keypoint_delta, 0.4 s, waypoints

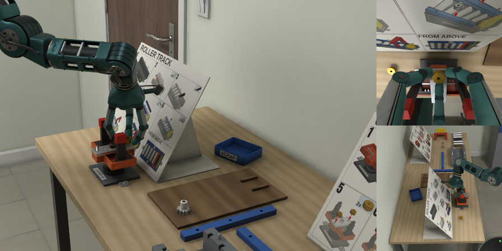R -153 550 1241, 0 100 -1, -1 -1 -100, 29, tips 0 -23 152, 19 11 152, -20 11 152. Base. Camera 646, 0 38 92, 100 -1 0

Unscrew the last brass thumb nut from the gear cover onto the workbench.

R498500500533500496471501507t500500500i502501500m499500500 B500500500
